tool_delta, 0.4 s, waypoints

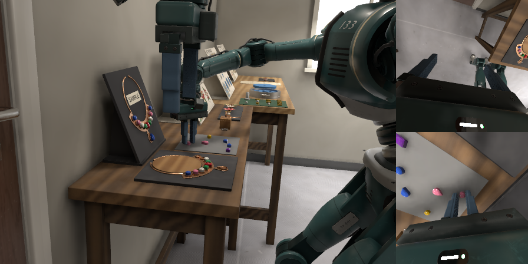R -17 329 1101, 1 100 0, -83 0 -55, 18. L -20 86 502, 0 100 0, 16 0 99, 110. Base. Camera 349, 1 26 96, 100 -4 0

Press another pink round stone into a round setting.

R500500498500500500490 L500500500
